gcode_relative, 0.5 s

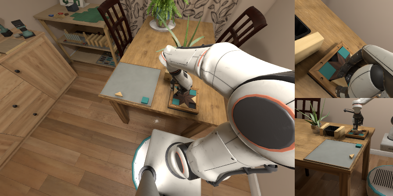R 467 95 95, -2 14 -99, 18 -97 -15, 18, tips 22 46 176, 34 84 178, 8 86 177, -15 60 80, -31 59 72. Base. Camera 7 175 668, 50 14 -85, 27 -96 0

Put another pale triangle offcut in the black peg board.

G91 G1 X-5.7 Y-7.8 Z-16.8 A0.5 B-0.1 C-9.5 S3.7
M100 (index) -0.5 -1.4 -0.2
